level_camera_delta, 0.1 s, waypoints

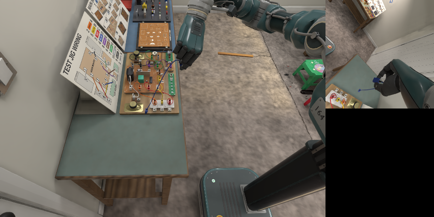R 69 429 476, -36 93 -1, 2 0 -100, 3, tips 16 34 124, 16 60 126, 7 45 63, -11 43 56, -22 42 51. Base. Camera 1550, 1 82 57, 100 -1 0

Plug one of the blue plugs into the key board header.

R530504508500500504497t502514496i502486495m500500500r500500500l501499501 B500499500
